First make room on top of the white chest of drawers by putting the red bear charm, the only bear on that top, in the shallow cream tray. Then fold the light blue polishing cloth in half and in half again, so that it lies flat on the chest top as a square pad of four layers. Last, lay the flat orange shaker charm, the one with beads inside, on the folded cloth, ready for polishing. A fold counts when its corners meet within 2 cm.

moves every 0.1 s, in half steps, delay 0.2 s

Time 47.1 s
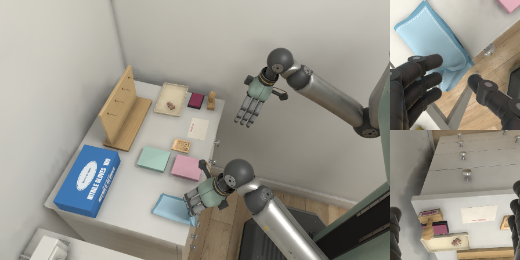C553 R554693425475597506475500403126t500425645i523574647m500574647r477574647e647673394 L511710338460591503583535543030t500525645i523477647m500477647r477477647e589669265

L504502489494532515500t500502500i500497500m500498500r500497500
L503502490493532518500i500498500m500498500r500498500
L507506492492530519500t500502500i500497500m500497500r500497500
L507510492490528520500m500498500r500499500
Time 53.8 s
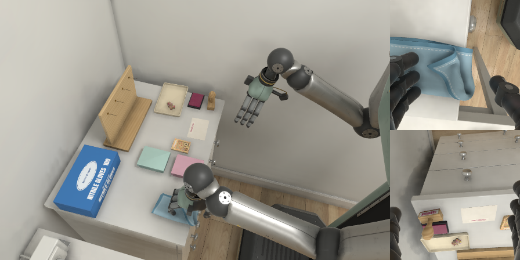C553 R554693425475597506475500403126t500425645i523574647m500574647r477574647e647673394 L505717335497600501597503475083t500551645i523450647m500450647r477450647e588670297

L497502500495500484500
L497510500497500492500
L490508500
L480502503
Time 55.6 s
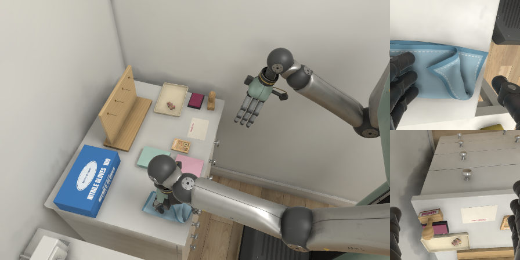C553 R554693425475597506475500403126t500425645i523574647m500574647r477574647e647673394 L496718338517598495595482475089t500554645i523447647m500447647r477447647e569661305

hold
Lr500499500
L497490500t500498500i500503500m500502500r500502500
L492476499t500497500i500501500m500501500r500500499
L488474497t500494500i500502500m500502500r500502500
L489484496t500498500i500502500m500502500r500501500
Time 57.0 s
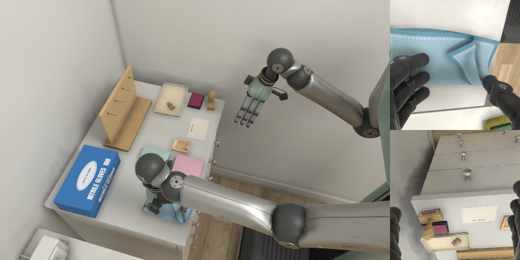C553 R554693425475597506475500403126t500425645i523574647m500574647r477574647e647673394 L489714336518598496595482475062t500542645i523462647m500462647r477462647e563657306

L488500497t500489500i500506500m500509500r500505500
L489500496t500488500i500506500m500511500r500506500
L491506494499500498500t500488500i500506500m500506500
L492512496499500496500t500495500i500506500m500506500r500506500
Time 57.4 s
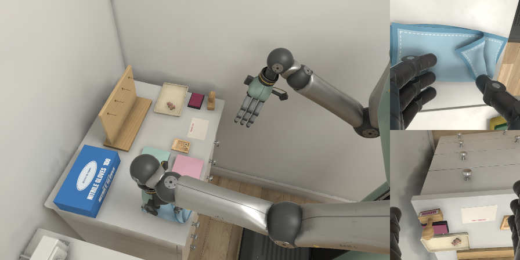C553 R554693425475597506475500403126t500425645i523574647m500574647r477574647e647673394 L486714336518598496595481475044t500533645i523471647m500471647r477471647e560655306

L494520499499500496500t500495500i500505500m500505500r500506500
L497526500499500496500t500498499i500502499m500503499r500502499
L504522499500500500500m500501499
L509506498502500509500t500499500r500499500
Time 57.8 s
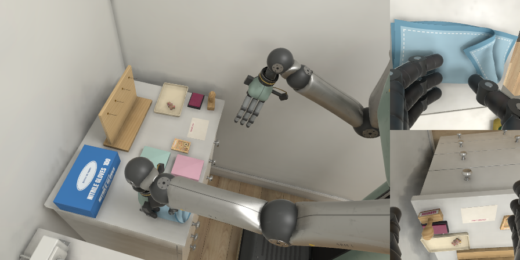C553 R554693425475597506475500403126t500425645i523574647m500574647r477574647e647673394 L484718335521598495594478475028t500524645i523478647m500478647r477478647e556652306

L515502496503500510500t500503501i500496501m500495501r500497501
L515500496502500509500i500497501m500496501r500498501
L514500495502500506500t500505500i500494501m500494501r500496500
L512502496502500506500m500495501r500498500
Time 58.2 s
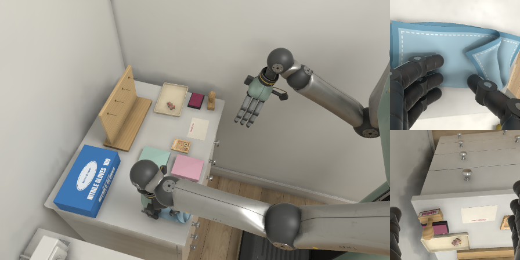C553 R554693425475597506475500403126t500425645i523574647m500574647r477574647e647673394 L485720335517598496595482475027t500524645i523478646m500479646r477477647e559655304

L512502496501500504500i500495500m500495500r500497499
L514502495500500503500r500499500
L515502496500500503500t500503500i500494500m500494500r500497500
L513502498501500502500r500498500
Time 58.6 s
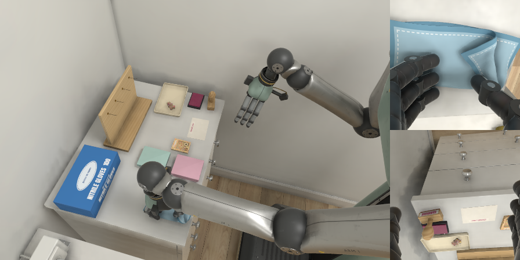C553 R554693425475597506475500403126t500425645i523574647m500574647r477574647e647673394 L487720334512599497596488475037t500528645i523473646m500473646r477474646e563659303

L512500496501500502500t500504500i500494500m500494500r500496500
L510500497r500498500
L510500497500500503500t500504500i500495500m500494500r500496500
L513502498m500497500r500498500
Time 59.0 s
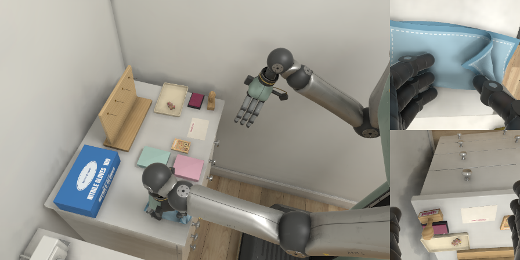C553 R554693425475597506475500403126t500425645i523574647m500574647r477574647e647673394 L489720334510599498596490475046t500531645i523467646m500467646r477471647e567661302

L512500496t500505500i500495500m500495500r500495500
L512500496500500500500t500503500i500497501m500497501r500497500
L512500496501500502500t500505500i500495500m500495500r500495500
L512500496t500507500i500493500m500493500r500493500
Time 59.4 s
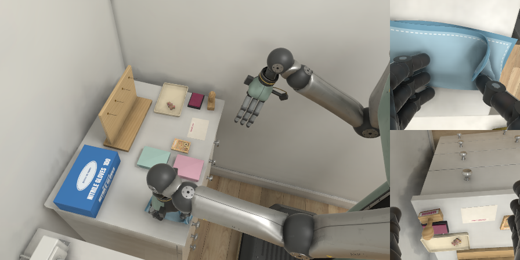C553 R554693425475597506475500403126t500425645i523574647m500574647r477574647e647673394 L491720333508600498596491475053t500534645i523463646m500463646r477468647e570662301

L510502497t500510500i500490500m500490500r500490500
Lt500512500i500487499m500487499r500489500
Lt500513500i500484499m500484499r500488500
Lt500513500i500483499m500482499r500488500
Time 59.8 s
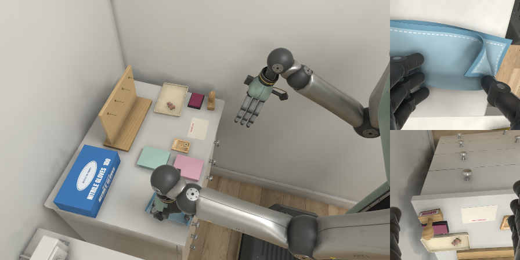C553 R554693425475597506475500403126t500425645i523574647m500574647r477574647e647673394 L493720333507600498597493475068t500541645i523455646m500455646r477459647e572664301

Lt500511500i500484499m500484499r500490500
Lt500507500m500489499
Li500495499m500495499
Li500501500m500500501
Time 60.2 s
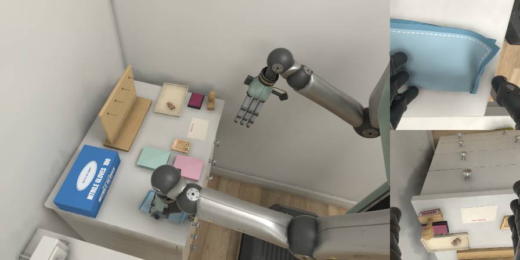C553 R554693425475597506475500403126t500425645i523574647m500574647r477574647e647673394 L493720333507600499597493475101t500555645i523437645m500436645r477447647e572664301

Li500503501m500505501r500497500
Li500508502m500509502
Li500509501m500511501r500497500
Li500510501m500510501r500497500
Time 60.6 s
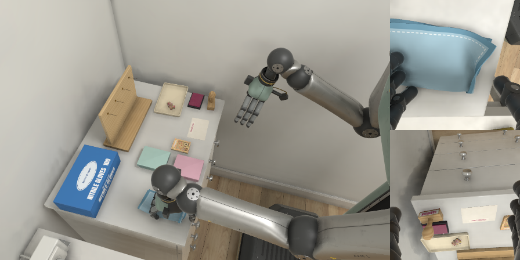C553 R554693425475597506475500403126t500425645i523574647m500574647r477574647e647673394 L493720333507600498597493475104t500557645i523435645m500435645r477446647e572664301

Li500509501m500509501r500499500
Lm500507501r500501500
Li500505501
L503502498
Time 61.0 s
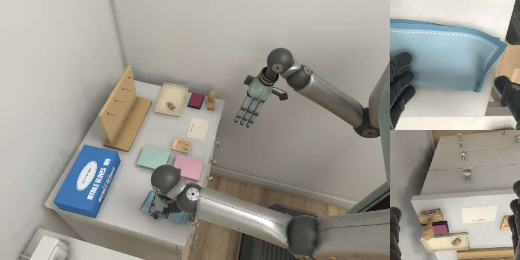C553 R554693425475597506475500403126t500425645i523574647m500574647r477574647e647673394 L493720333507600499597493475096t500557645i523443646m500444646r477443647e572664301

Lt500501500i500504500m500504500r500499500
L500494497499500496500t500498500i500501500m500501500r500502500
L496480495496500491500t500496500i500502500m500502500
L492476496496502491500t500498500m500502500r500501500
L492484496498502494500t500496500i500503500m500503500r500503500
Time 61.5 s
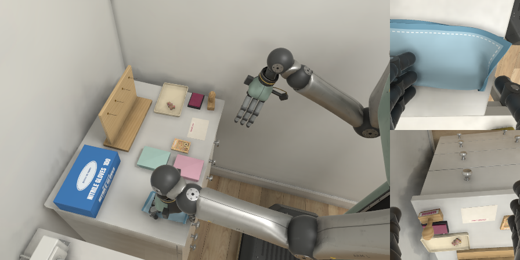C553 R554693425475597506475500403126t500425645i523574647m500574647r477574647e647673394 L493719333508600499596492475092t500558645i523448647m500448646r477444647e572664301

L496494495499500496500t500496500i500505500m500505500r500507500
L496494495t500495500i500505500m500506500r500510500
L495496496t500493500i500507500m500505500r500511500
L495500496t500491500m500505500r500505500
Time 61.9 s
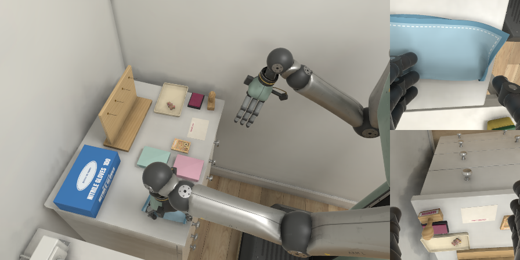C553 R554693425475597506475500403126t500425645i523574647m500574647r477574647e647673394 L491716332513599496596487474087t500555645i523449647m500450646r477446647e568661302

L494500495499500498500t500491500i500507500m500507500r500505500
L495500494t500492500r500505500
L495502494t500492500i500507500m500507500r500508500
L496504495t500492500i500509500m500505500r500510500
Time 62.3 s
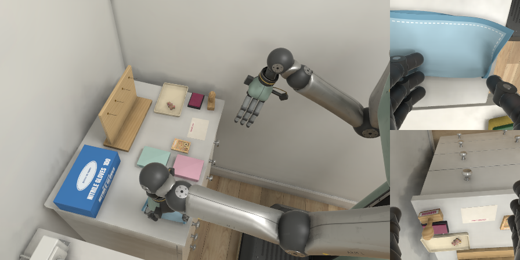C553 R554693425475597506475500403126t500425645i523574647m500574647r477574647e647673394 L490716331514599496596485475071t500546645i523457647m500457646r477456647e566660302

L498510497502500506500t500491500i500510500m500505500r500510500
L500520497504500512500t500495500i500505500m500505500r500504500
L503520498504500512500i500501500m500502500
L506510498502500509500t500494499i500503500m500504500r500503500
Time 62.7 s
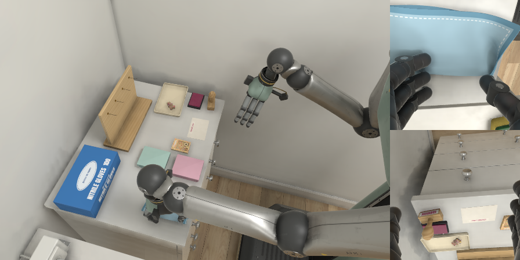C553 R554693425475597506475500403126t500425645i523574647m500574647r477574647e647673394 L488717330514599496596486475058t500539645i523464647m500463646r477465647e566660302

L510504497501500504500t500495499i500501500r500502500
L512504496501500502500t500498499m500502500r500501499
L512504496t500505500i500495500m500497500r500495500
L513502498500500500500i500496500m500497500r500495500
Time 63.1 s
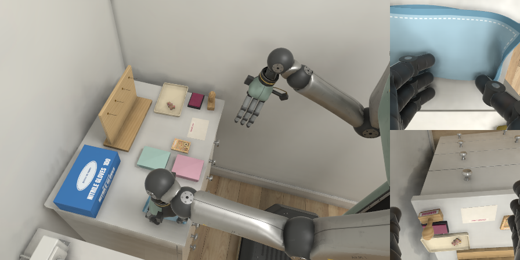C553 R554693425475597506475500403126t500425645i523574647m500574647r477574647e647673394 L489720330506600498597494474047t500532645i523469646m500467646r477469647e570663299

L513502498t500504500
L512502499500500500500t500501500r500499500
L512502499t500504500i500495500m500496500r500497500
L510502497t500502501i500496501m500497501r500499500
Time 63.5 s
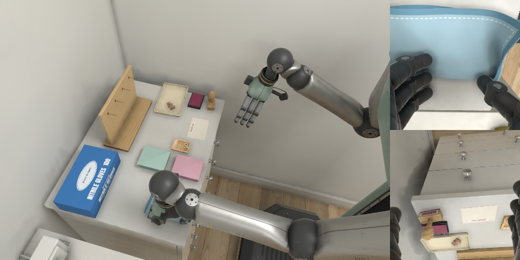C553 R554693425475597506475500403126t500425645i523574647m500574647r477574647e647673394 L491720329504600499597496475053t500536645i523465646m500465646r477465647e572664299

L510502497t500504501i500494501m500495501r500496500
L510502497500500500500t500502500i500497501m500497501r500499500
L510502497t500504500i500494500m500495500r500496500
L510502497t500507500i500491500m500492500r500493500
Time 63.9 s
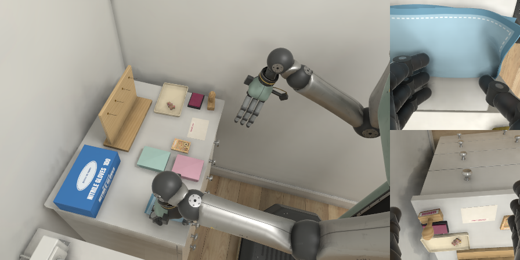C553 R554693425475597506475500403126t500425645i523574647m500574647r477574647e647673394 L492720329504600499597496475058t500538645i523462646m500462646r477464647e574665299

L509502498t500510500i500488499m500489499r500490500
Lt500512500i500484499m500485499r500489500
L504502499t500511500i500484499m500485499r500490500
Li500488499m500488499
